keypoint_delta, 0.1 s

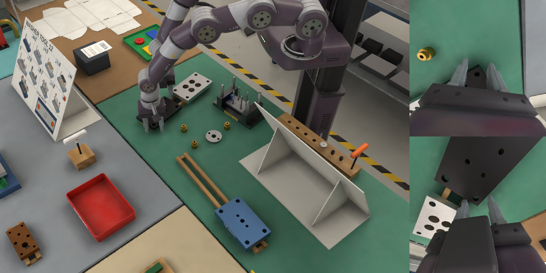R -160 1095 1217, 0 100 0, -99 0 -14, 44. L -185 1095 1045, 0 100 0, -99 0 -13, 44. Base. Camera 1974, 0 74 67, 100 0 0

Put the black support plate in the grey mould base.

R500500494500499500500499500 L499499506 B500500500
